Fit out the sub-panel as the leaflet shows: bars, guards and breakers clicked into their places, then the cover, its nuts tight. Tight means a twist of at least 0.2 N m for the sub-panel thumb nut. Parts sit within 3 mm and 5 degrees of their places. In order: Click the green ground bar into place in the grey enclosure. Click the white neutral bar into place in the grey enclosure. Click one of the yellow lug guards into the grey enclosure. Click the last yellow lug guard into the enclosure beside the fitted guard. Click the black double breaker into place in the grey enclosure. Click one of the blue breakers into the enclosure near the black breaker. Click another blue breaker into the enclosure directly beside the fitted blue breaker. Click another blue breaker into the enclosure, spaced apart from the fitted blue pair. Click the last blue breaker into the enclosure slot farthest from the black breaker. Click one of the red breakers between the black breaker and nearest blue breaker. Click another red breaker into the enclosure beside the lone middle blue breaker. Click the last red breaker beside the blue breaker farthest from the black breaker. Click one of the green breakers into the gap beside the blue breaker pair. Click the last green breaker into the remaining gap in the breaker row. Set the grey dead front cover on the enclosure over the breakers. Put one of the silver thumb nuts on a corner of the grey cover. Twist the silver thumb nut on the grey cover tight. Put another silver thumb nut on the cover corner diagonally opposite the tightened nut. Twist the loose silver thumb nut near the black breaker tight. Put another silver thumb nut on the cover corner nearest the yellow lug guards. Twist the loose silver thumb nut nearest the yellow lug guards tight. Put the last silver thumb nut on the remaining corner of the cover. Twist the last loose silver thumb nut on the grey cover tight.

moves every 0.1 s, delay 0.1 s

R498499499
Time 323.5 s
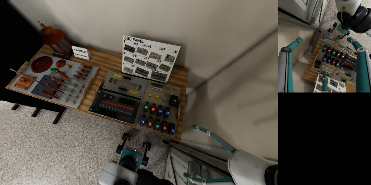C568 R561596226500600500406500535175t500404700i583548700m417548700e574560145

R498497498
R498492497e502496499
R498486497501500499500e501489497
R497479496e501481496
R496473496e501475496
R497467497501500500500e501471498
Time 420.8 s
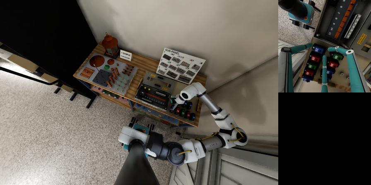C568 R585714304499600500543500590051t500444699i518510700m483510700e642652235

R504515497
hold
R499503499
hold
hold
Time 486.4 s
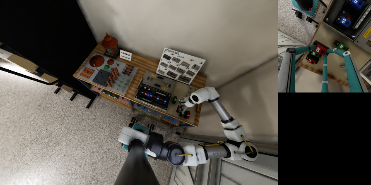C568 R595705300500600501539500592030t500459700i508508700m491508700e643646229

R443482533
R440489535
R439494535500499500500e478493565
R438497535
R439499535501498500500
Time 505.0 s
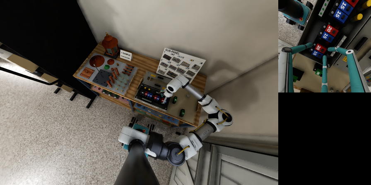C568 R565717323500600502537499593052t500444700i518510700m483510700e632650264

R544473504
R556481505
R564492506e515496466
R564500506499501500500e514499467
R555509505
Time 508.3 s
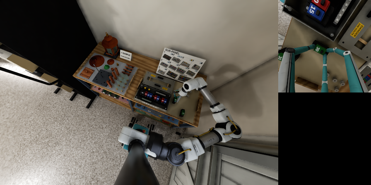C568 R597726326500600500538500593032t500457700i510508701m491507701e639653248

Rt500525495i486488494m513488494
Rt500527495i487485493m513485493
Ri486482492m514482492
hold
hold
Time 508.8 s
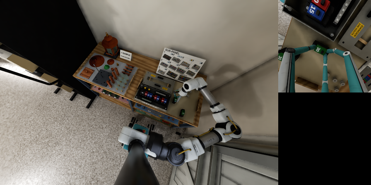C568 R597726326500600500538500593029t500459699i508508700m492508700e639653248

R499491499
R499483499
R499470499
R497459499
R492448500
R484442501500501499500e497478509
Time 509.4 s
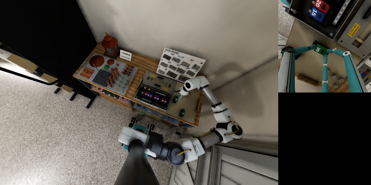C568 R597718326500600500538500593029t500459699i508508700m492508700e639650247

R467448502501501499500e494478516
R450460503502500498500
R436474504503500498500
R429484505504500498500
R426491505504500498500
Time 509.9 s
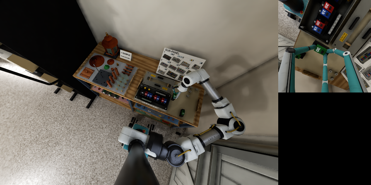C568 R581700327502600503538497592029t500459699i508508700m492508700e634642259

R424496505504500498500
R425500504504500498500e470493546
R427502504504500499500e467494545
R434505504504500499500e468495540
R444508503
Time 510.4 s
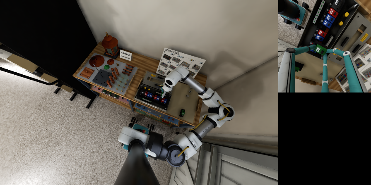C568 R553700330505600508538491592029t500459699i508508700m492508700e622639278

R458511502502500500500
R471513501
R483510500
hold
hold
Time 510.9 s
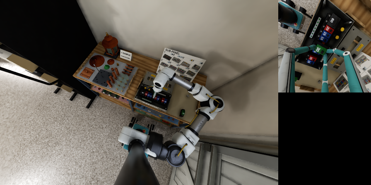C568 R540704331505599510538488592029t500459699i508508700m492508700e615640286

hold
hold
R499502500500499500500
R499506500
R499509500500499500500
R499509500
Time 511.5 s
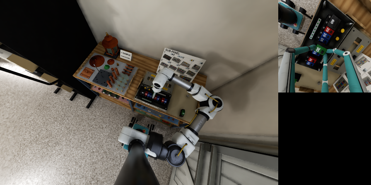C568 R539706331505599510538489592029t500459699i508508700m492508700e615641286

R499509500
R499510499
R499510499
R498511499
R498511500
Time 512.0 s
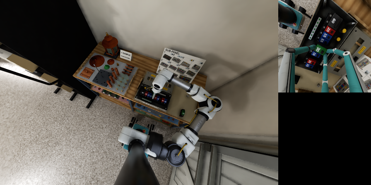C568 R539710331505599510537489592029t500459699i508508700m492508700e616644286

R498510500
R499507499
hold
hold
hold
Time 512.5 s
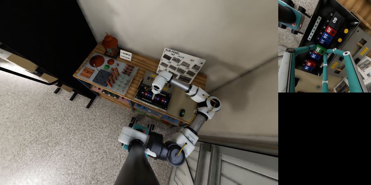C568 R539714331505599511537488592029t500459699i508508700m492508700e616645286

hold
R499505502498500501500
R500511503495500502500
R500514504494500503500
R501514504494500503500
R500513503496500502500
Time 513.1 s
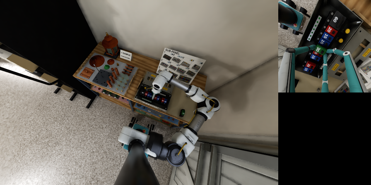C568 R539717331502600506538494592029t500459699i508508700m492508700e616649286

R500512501
R499510500
R499509500
R499510500
R499510499
